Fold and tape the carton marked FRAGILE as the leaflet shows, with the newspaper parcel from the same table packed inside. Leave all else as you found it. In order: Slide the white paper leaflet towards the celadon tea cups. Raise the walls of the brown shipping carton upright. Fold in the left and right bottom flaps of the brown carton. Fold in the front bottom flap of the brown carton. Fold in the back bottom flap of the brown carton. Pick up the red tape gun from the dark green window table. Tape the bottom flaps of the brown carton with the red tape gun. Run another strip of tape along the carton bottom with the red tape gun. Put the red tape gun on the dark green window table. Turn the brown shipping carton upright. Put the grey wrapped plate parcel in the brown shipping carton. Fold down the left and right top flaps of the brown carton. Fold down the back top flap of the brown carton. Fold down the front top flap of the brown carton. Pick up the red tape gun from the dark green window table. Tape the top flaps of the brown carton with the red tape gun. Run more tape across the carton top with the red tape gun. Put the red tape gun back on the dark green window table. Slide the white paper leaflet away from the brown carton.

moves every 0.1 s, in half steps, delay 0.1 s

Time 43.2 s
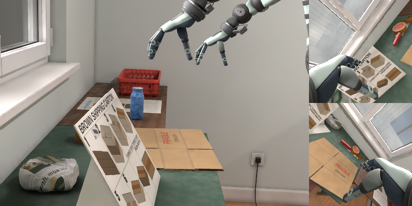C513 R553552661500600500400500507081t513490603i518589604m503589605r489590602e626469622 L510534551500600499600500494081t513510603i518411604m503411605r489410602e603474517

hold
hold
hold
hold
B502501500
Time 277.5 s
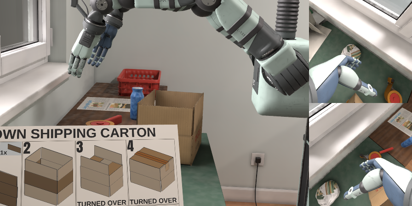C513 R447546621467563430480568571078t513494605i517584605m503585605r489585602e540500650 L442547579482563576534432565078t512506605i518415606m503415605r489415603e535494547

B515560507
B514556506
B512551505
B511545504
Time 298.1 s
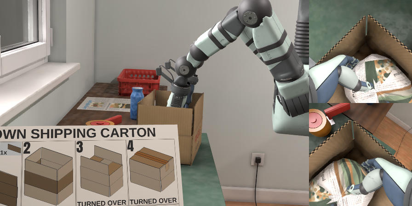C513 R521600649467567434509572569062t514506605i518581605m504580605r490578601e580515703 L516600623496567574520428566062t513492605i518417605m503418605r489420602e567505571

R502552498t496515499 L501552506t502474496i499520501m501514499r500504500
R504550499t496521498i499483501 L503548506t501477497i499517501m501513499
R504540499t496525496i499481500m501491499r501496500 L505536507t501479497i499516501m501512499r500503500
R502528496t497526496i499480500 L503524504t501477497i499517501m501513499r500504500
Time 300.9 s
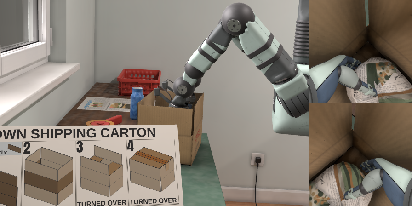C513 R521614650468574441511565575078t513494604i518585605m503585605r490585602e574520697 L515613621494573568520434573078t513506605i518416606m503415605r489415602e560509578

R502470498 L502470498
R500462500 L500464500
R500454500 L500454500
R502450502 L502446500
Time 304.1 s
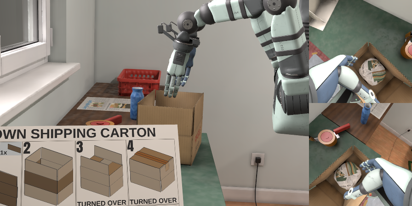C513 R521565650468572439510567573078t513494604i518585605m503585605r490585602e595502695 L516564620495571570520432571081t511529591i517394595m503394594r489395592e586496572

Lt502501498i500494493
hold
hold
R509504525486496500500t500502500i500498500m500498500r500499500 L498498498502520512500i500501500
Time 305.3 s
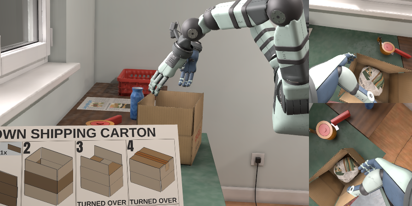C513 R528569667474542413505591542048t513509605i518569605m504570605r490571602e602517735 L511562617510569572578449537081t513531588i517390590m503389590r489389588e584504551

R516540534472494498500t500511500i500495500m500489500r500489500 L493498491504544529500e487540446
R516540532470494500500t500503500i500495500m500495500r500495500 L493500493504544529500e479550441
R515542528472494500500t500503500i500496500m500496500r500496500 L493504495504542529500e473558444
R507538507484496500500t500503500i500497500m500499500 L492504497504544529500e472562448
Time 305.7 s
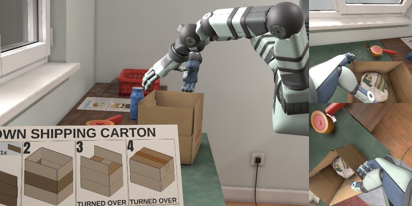C513 R531577674478522405504598521029t513518605i518560605m504559605r490560602e605530747 L509562616519570569594468507081t513531588i517390590m503389590r489389588e580513539

R500530484t501515496i500492498m500495498 L494504497502544529500e474562454
R498518484t500502500i500499500m500499500 L495504495502544529500
R503506494 L497504496504544529500e483544474
R504500502m500502501 L496502499504544529500
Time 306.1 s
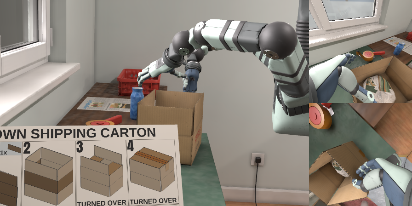C513 R531582671479518404504598517018t513525604i518555605m504556605r490558602e603532747 L507563614526573563596489474081t513531588i517390590m503389590r489389588e575523532

L496502499504542529500
L494504497504542529500
L496506498504544529500
L498510500502542529500
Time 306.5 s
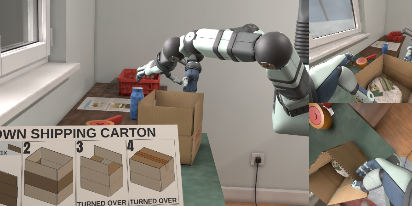C513 R531582672479518404504598517024t513521605i518557605m504558605r490558602e603532747 L506564614529577557583510444081t513531588i517390590m503389590r489389588e572528531

L499514504503538527500
L499514506503538525500
L497514506503538525500
L496514503503536525500
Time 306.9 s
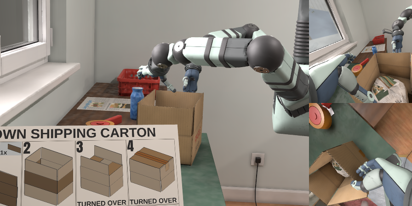C513 R531582672479518404504598517024t513521605i518557605m504558605r490558602e603532747 L505566614529582550559526423081t513531588i517390590m503389590r489389588e567530534

L498516504503536525500
L498516504503538525500
L498516504503538523500
L499514506503536523500
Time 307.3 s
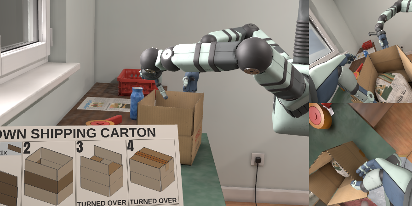C513 R531582672479518404504598517024t513521605i518557605m504558605r490558602e603532747 L504570615527586543529536411081t513531588i517390590m503389590r489389588e561532539

L499514506503536525500
L499512506505538525500
L499516506503536523500
L504536513502520514500
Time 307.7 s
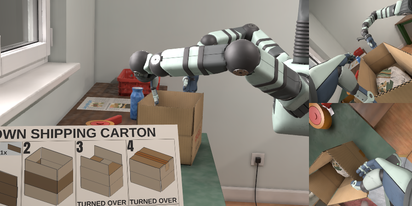C513 R531582672479518404504598517024t513521605i518557605m504558605r490558602e603532747 L503573616522589539496541409081t513531588i517390590m503389590r489389588e555534544

L510550517501506504500
L509536511
hold
hold
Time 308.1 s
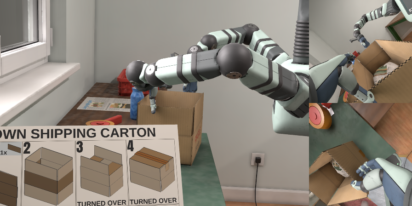C513 R531582672479518404504598517024t513521605i518557605m504558605r490558602e603532747 L504580618521590539489541410081t513531588i517390590m503389590r489389588e553536546

L504500502
hold
hold
R502502502
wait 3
R497498494 L504500513
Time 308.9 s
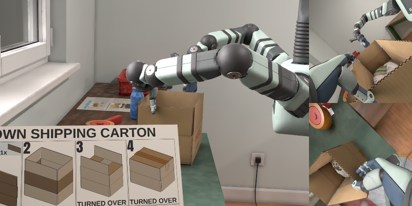C513 R531583672479518404504598517024t513521605i518557605m504558605r490558602e603532747 L504580618521590539489541410081t513531588i517390590m503389590r489389588e553536546

R490494485 L509502523498500502500
R490494470506500499500 L512504534496500501500
R493498461514500498500 L513506542494500501500
R494502453519500496500 L514512548494500501500t500500501
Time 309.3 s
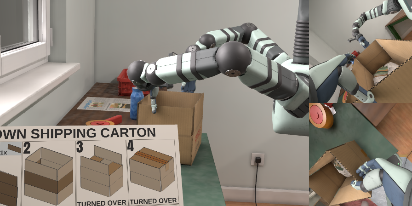C513 R529582667479521404505598521024t513521605i518557605m503558605r490558602e598528742 L505581623521591537489539409081t513531588i517390590m503389590r489389588e552533549

R494508451519500496500 L516516548494500503500
R492518451521500497500 L516524548492502503500
R492528455521500497500 L513532544492502501500
R491536463521500497500 L510540535492500501500
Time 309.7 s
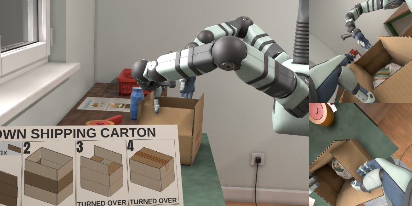C513 R527585657480536409508593536024t513521605i517557605m504558605r490558602e590522730 L508585633520593531488534407081t512531589i517390590m503389590r489389588e549531556

R492542471521500497500 L509546525494500503500
R496542481519500496500 L510550515494500501500
R497540490519500496500i501502500 L507550509492500501500
R500534500515500496500i500501500m500504502 L503540506488502502500
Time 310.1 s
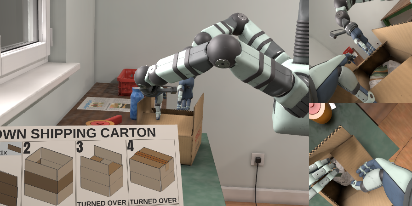C513 R526593652482550415510587549021t513521605i517557605m504553604r490558602e583520720 L509594637519595525487528405081t512532589i517390590m503389590r489389588e547531561

R503524508508500497500m500506502 L501530504484502502500
R503514510m500508502 L501526504483502504500t500499500
R503508506502502500500m500509502 L503524504483502504500
Rm500510502 L504518502
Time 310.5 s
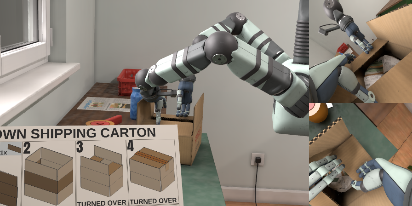C513 R525597652483555418511584554022t513521605i518558605m504553604r490558602e582520717 L509600638516598513484515402081t514532588i517390590m503389590r489389588e547528568

Rm499510502 L502510500498500500500
Rm499510502 Lt499499501
Rm499510502
hold
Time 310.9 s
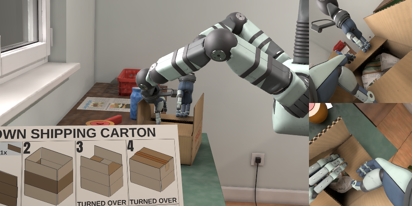C513 R525597652482555419511583554023t513521605i517558605m503556605r490558602e582520717 L509601638516598509484512402081t514531588i517390590m503389590r489389588e547528569

Rm500509502 L500504498
Rm500509502 Lt499499502
R505502511 L502506498t498499502
R509486537 L502514500496500501500
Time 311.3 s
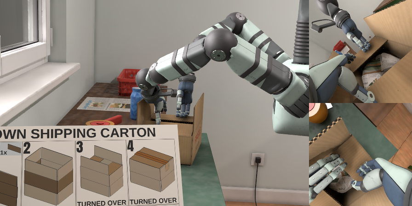C513 R525597652482555419511583554024t513521605i517558605m503558606r490558602e583520718 L509601638516598509484512402081t514531589i517390590m503389590r489389588e547528569

R518464565 L502524500492502503500
R527440572 L504526502490502503500e493508509
R530420562m500497499 L502528500490502501500m500501501
R531410556m500493499 L502522498494502499500
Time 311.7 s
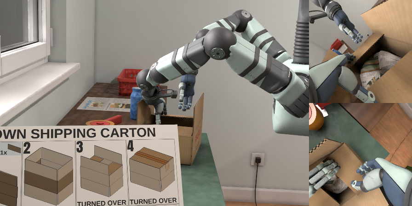C513 R529587664482555419512583554028t513521605i517558605m503565607r490558602e594514726 L509604639514599503483505402081t514531590i517390590m503388589r489389588e546527573

R532412552502498500500t500498500i500502500m500496499r500502500 Lt497499500
R523444527511486507500t500497500i500503500m500499499r500503500 L502508498498500500500m500502502
R514482500523472513500
R510500485528464516500 Lm501502503
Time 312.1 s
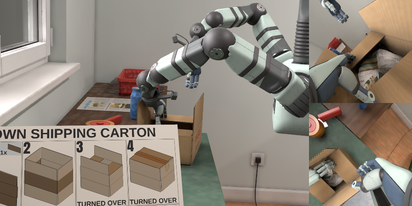C513 R535572672485559421504580559028t513519605i518560605m503560605r490560602e604507724 L509605638513599501482503402081t513531589i517390590m503388590r489389588e546527573

R508502483528462518500 Lm501503503
R510502485528464520500 Lt497500500
R510500485528464520500
R512500485528464518500e504480454 Lt496500500m501504502
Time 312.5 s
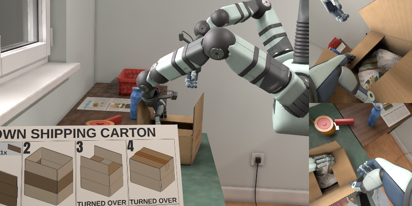C513 R537573669497574433476565572030t512518605i518561605m503561605r490561602e606501714 L509605638513599501482503402081t513531589i517390590m503388591r489389588e546527573

R514500486528464518500
R514500486528464518500
R514500484528464518500e498490467 Lm501504502
R514502482528466520500e488498480 L502508498
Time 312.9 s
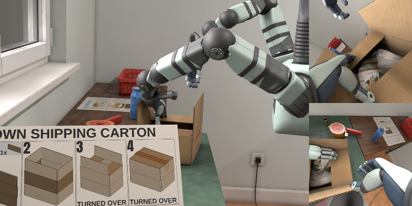C513 R540573666502587450448543574030t512518605i518561605m503561605r490561602e608498708 L509605638513599501482503402081t512531589i517390590m503388591r489389588e546527573

R514504484528466520500e486500484 Lm500504502
R514504484528464518500e482502482 Lm500504502
R514502484528464518500e480504483 Lt498500500m500504502
R512502483528464518500e480504483
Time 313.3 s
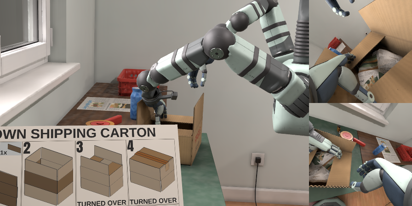C513 R542574663500596471425519563030t512518605i518561605m503561605r490561602e606498706 L509606638513599501482503402081t512531589i517390590m504389590r489389588e546527573

R512502483528464518500e487498476
R514502482528464518500e494494471 Lt498499500
R516502482528464518500e489498472
R516502484528464518500e493498473
